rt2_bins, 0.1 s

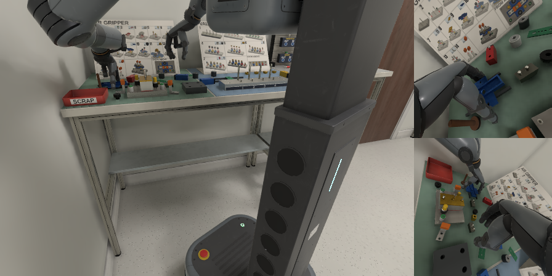R 509 -28 987, 0 0 -100, 88 47 0, 36, tips 17 20 124, 26 73 125, 6 73 125, -13 40 66. L 697 187 870, -1 0 -100, -92 39 1, 94, tips 16 9 123, 28 -100 125, 6 -103 125, -13 -40 66. Base. Camera -278 454 1104, 68 -55 -48, -63 -78 1

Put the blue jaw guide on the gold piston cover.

0 128 128 128 128 128 128 158 128 128 128 128 128 128 128 128 128 128 128 128 128 128 128 128 128 128 20 128 123 128 128 132 128 128 131 127 128 128 128 128 128 128
